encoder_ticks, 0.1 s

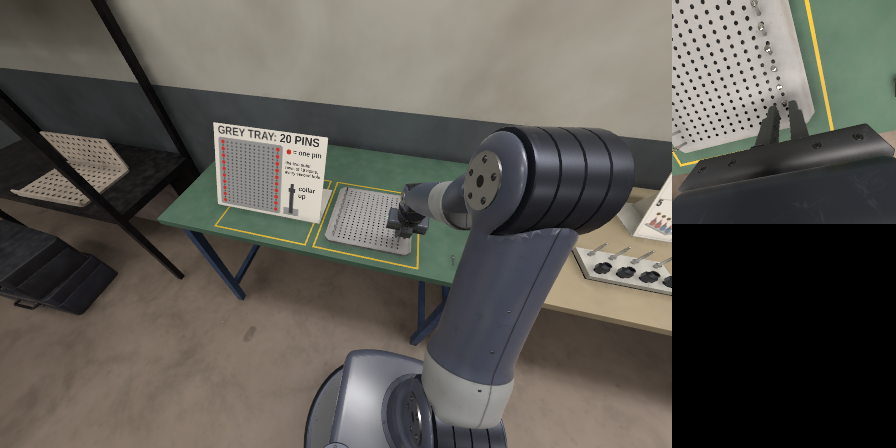R joints -11 33 98 -5 35 15, 516 82 63, 26 0 -97, 0 -100 0, 16. Torso joints 493. Base. Camera 16 173 665, 62 16 -76, 25 -97 0
1917,2419,3165,1988,2441,2220,16,493,0,0,2048

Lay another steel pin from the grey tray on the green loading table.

1916,2415,3182,1978,2408,2226,16,493,0,0,2048
